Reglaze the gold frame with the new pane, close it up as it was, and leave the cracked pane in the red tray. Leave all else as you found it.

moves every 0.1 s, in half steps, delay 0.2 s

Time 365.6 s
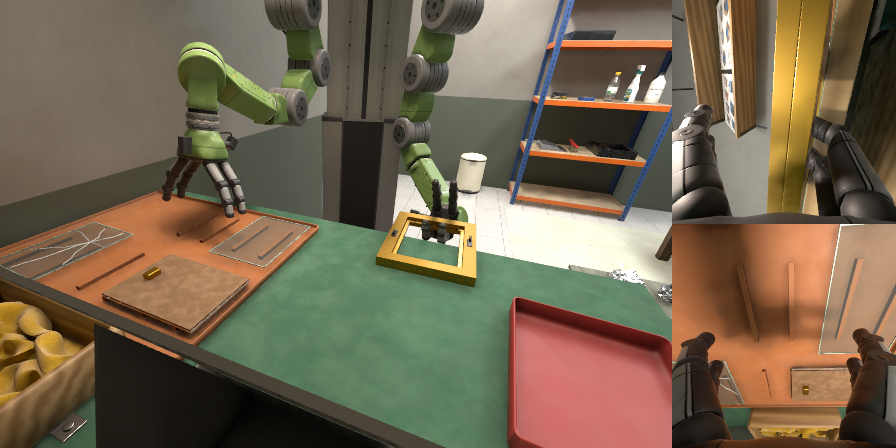C527 R439569402492599486591501458126t518417641i518583642m482583641r482417642e469529481 L556579407452465419482594470073t518504645i518415642m482410639r482502644e561550509

R603512513515500492500
R595510512513500492500e510490497 Le500502500
R574508511511500492500
R552506508507500493500
R527502504503500495500
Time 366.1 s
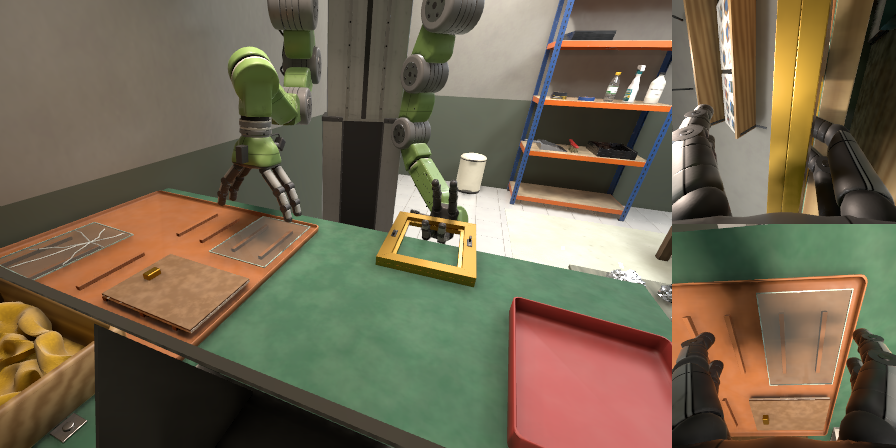C527 R465572405498600497591501459126t518417641i518583642m482583641r482417642e472528481 L556580407452465419482594470073t518504645i518415642m482410639r482502644e560550509

hold
R500500502
hold
hold
hold
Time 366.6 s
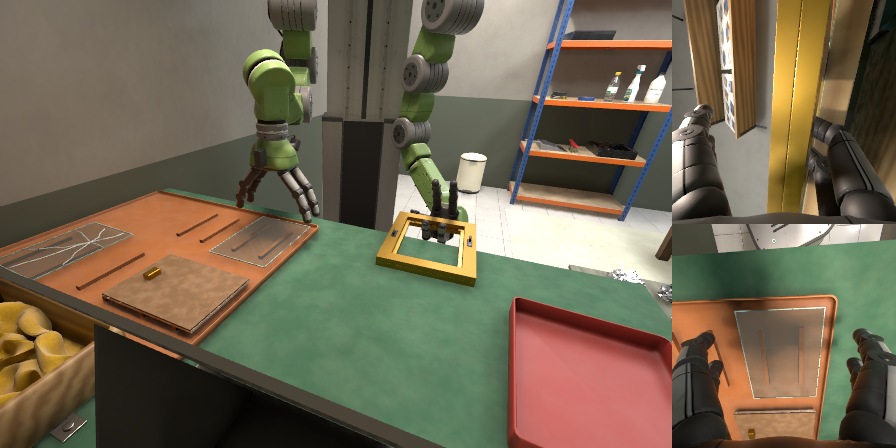C527 R470572406500600500591500459126t518417641i518583642m482583641r482417642e472528481 L556579407452465419483594470073t518504645i518415642m482410639r482502644e560550509

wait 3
R498500500
hold
R500500502
hold
hold
R497520507500498500500t500504502i500496502m500496502r500503501
R494540513t500506504i500493504m500494504r500505503
R494540513500498500500t500505503m500495503
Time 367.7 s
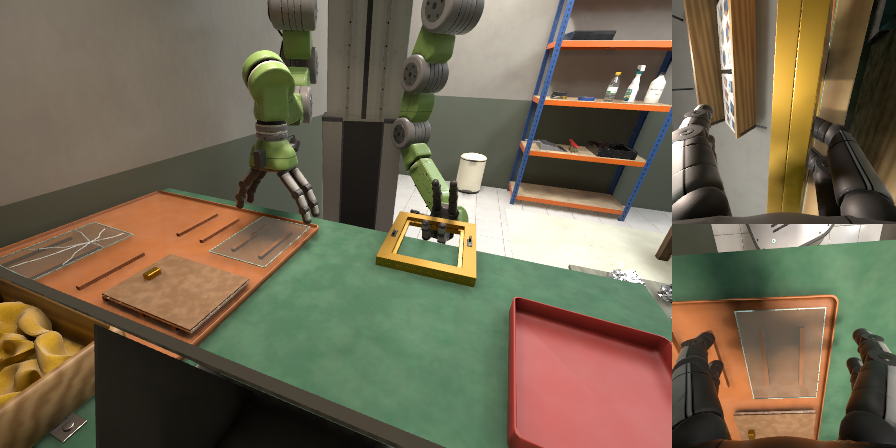C527 R470573406500600500591500459126t518417641i518583642m482583641r482417642e472529481 L556579407452465419483594470073t518504645i518415642m482410639r482502644e560550509

R495528509t500503502i500495503m500495503
R495518505t500503501m500496502r500504502
R494510503t500504501i500491503m500490504r500507503
R493504505t500499500i500499500m500499501r500501501
R493500505t500501500i500494502m500495502r500503501
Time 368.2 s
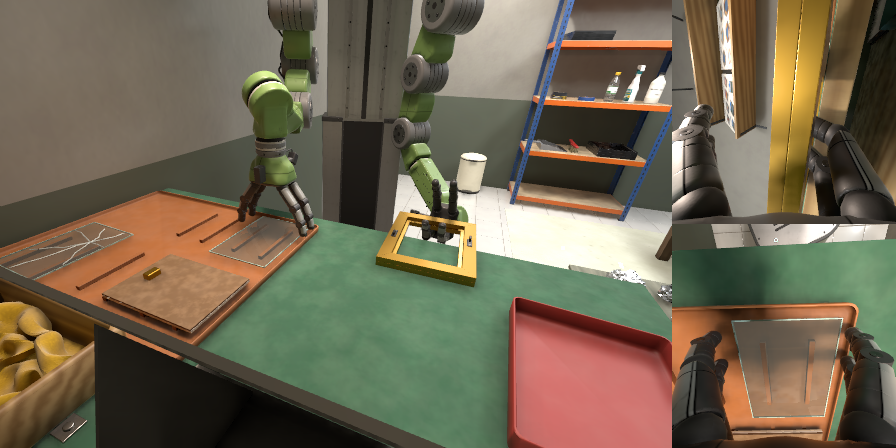C527 R468581408500600500592500460126t518424645i518575646m482576646r482423645e472532484 L556579407452465419483594470073t518504645i518415642m482410639r482502644e560550509

R496502503t500500501i500504499m500503499r500499500
R502506500t500501500
R504508499i500503499
R502508500
hold
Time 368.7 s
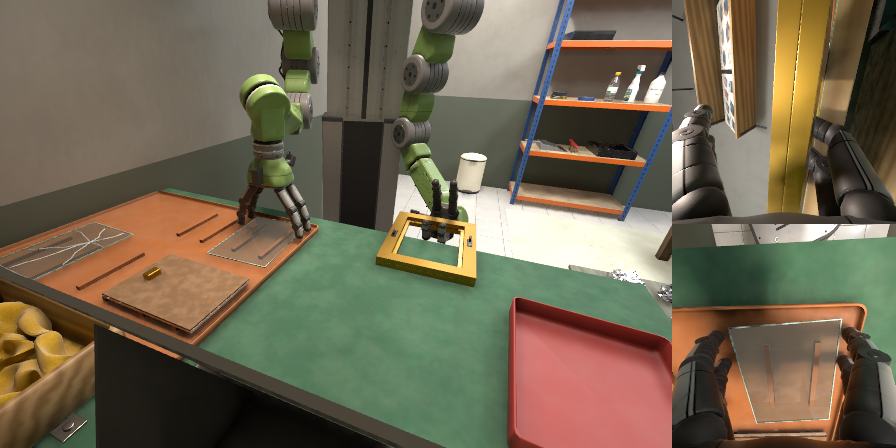C527 R468583408500600500592500460126t518425646i518575647m482575646r482425646e472533484 L556579407452465419483594470073t518504645i518415642m482410639r482502644e560550509

hold
hold
Rt500507501i500495500m500494500r500505500
hold
Rt500506500i500495500m500495500r500505500
Rt500500501i500499501m500498501r500501501
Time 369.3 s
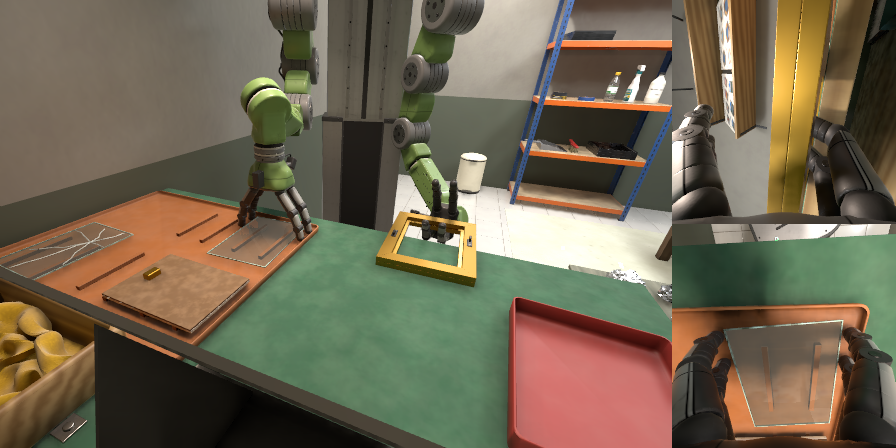C527 R468583408500600500592500460126t518429646i518572647m482572646r482428646e472533484 L556579407452465419483594470073t518504645i518415642m482410639r482502644e560550509

Rt500510503i500484504m500483505r500515504
Rt500521505i500469505m500467506r500531505
Rt500530504i500458503m500456504r500543503
R500500502
hold
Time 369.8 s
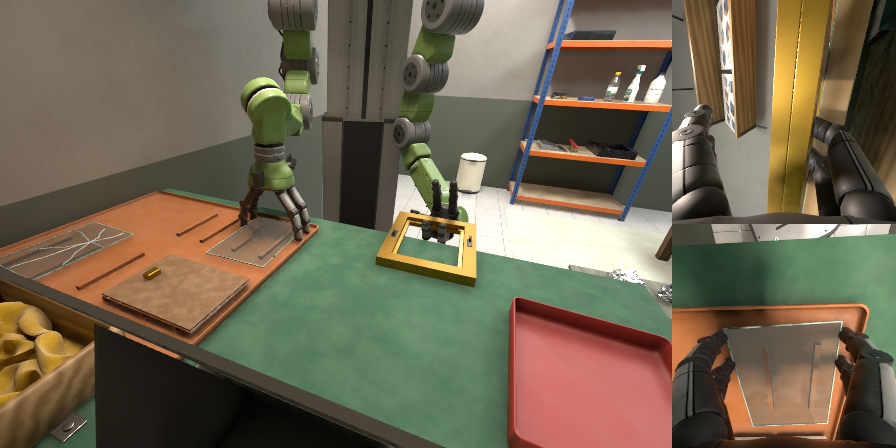C527 R468583408500600500592500460121t518431647i518568647m482569647r482432647e472533484 L556579407452465419483594470073t518504645i518415642m482410639r482502644e560550509

Rt500528504m500458503r500541503
Rt500527504i500461503m500459503r500540503
Rt500526504i500462504m500460504r500539504
Ri500463504m500462504r500538504
R500486502t500525504i500464504m500463504r500537504
R502462502i500465504
R516448500
R544450497
R572462495
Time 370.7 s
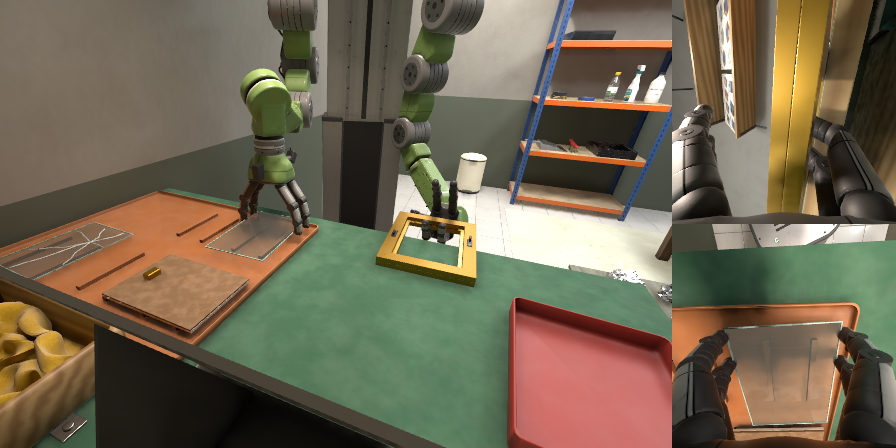C527 R469577408500600500592500460121t518431647i518568647m482569647r482432648e472531483 L556579407452465419483594470073t518504645i518415642m482410639r482502644e560550509

R592478494
R600490493
R602494493
R604492492
R604492494498500498500
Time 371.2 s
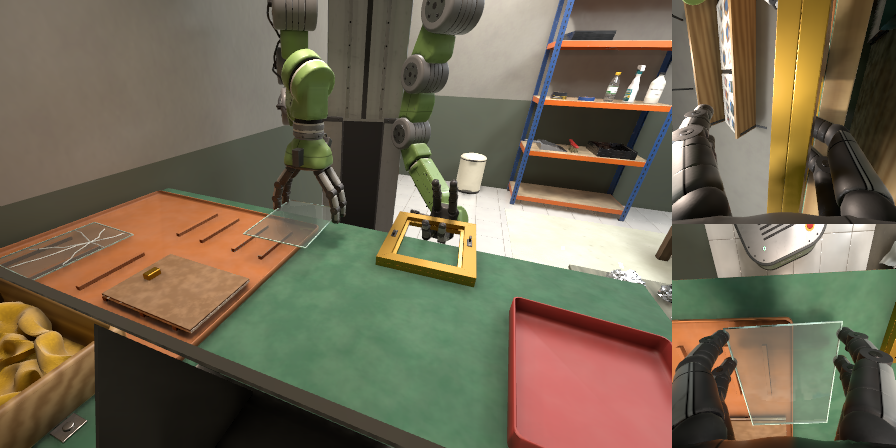C527 R493571406499600500592501460121t518431647i518568647m482569647r482432648e476529478 L556579407452465419483594470073t518504645i518415642m482410639r482502644e560550509

R604490492e534494469
R604490494e539490466
R604492494e543490463
R604492492
R602492491502500498500
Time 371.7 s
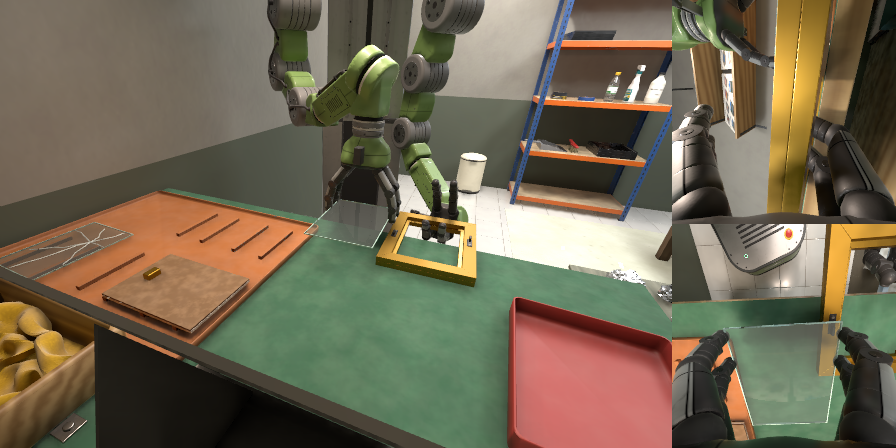C527 R521569403499600499592501460121t518431647i518568647m482569647r482432648e486527469 L556580407452465419482594470073t518504645i518415642m482410639r482502644e560550509

R601494489504500497500
R598498491507500495500
R593500498513500492500
R576504511517500489500
R551506527517500489500
